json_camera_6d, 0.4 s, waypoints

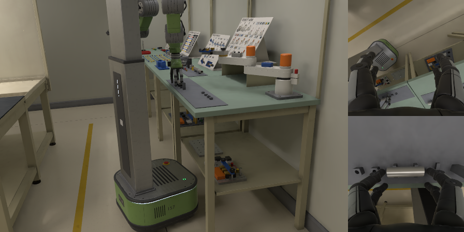R 17 -213 1938, 4 95 30, 21 28 -94, 88, tips 19 -52 147, 18 52 147, -18 52 147, -18 -52 146. L -382 -462 2171, 5 95 30, 27 -30 91, 126, tips 18 74 147, 18 -74 147, -18 -74 147, -18 74 147. Base. Camera 1196, -4 -95 -30
{"right": {"position": [0.017, -0.213, 1.938], "rotation": [0.977, -0.103, 0.186, 0.208, 0.285, -0.936], "gripper": 0.088, "thumb": [0.019, -0.052, 0.147], "index": [0.018, 0.052, 0.147], "middle": [-0.018, 0.052, 0.147], "ring": [-0.018, -0.052, 0.146]}, "left": {"position": [-0.382, -0.462, 2.171], "rotation": [-0.960, -0.039, 0.276, 0.275, -0.304, 0.912], "gripper": 0.126, "thumb": [0.018, 0.074, 0.147], "index": [0.018, -0.074, 0.147], "middle": [-0.018, -0.074, 0.147], "ring": [-0.018, 0.074, 0.147]}, "base": [0.000, 0.000, 0.000]}

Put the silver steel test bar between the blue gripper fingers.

{"right": {"position": [0.017, -0.213, 1.938], "rotation": [0.977, -0.104, 0.186, 0.208, 0.285, -0.936], "gripper": 0.064, "thumb": [0.019, -0.045, 0.147], "index": [0.018, 0.041, 0.147], "middle": [-0.018, 0.038, 0.147], "ring": [-0.018, -0.039, 0.146]}, "left": {"position": [-0.382, -0.462, 2.171], "rotation": [-0.960, -0.038, 0.276, 0.275, -0.305, 0.912], "gripper": 0.126, "thumb": [0.018, 0.074, 0.147], "index": [0.018, -0.074, 0.147], "middle": [-0.018, -0.074, 0.147], "ring": [-0.018, 0.074, 0.147]}, "base": [0.000, 0.000, 0.000]}
